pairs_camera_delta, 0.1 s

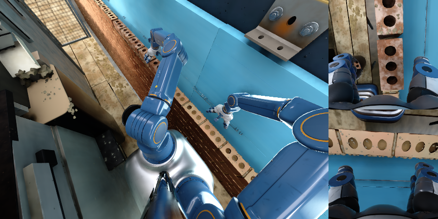R 344 52 703, 0 43 90, -57 -74 35, 115, tips 0 -72 116, 15 70 117, -15 70 117. L -86 -432 891, -19 14 97, 82 -52 24, 115, tips 0 72 115, 15 -69 118, -15 -69 117. Camera 1315, 0 -43 -90

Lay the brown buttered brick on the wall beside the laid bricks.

R: position x=+0 y=+0 z=+0 | L: position x=-1 y=-3 z=-7 rotation rx=-0.2 ry=-0.1 rz=+0.0 thumb thumb_x=+0 thumb_y=-1 thumb_z=+0 index index_x=+0 index_y=-1 index_z=-1 middle middle_x=+0 middle_y=-1 middle_z=+0
